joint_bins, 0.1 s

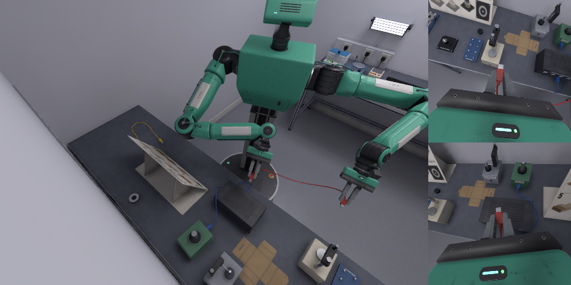R joints 64 11 -87 117 -160 108 96, 512 48 1093, 70 -5 -71, -7 -100 0, 15. L joints 110 91 -123 127 -120 44 32, 520 417 1130, 63 -16 -76, -27 -96 -1, 15. Torso joints 808. Base. Camera 1037 54 1879, -62 -22 -75, -35 94 1

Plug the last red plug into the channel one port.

128 128 128 128 128 128 128 0 128 128 128 128 128 128 128 0 128 129 133 128
